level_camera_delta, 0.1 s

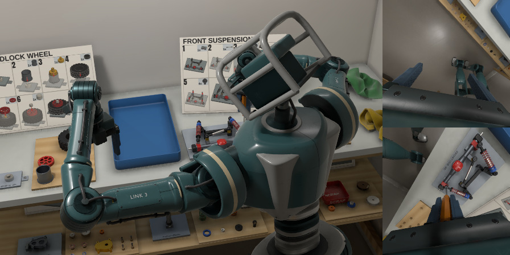R 149 1054 1585, 0 100 1, -87 -1 49, 20. L -283 905 1138, 0 100 0, 79 0 62, 110. Base. Camera 1213, -2 58 81, 100 3 0

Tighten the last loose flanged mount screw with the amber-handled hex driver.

R499500501500557500495 L500500500 B500500500
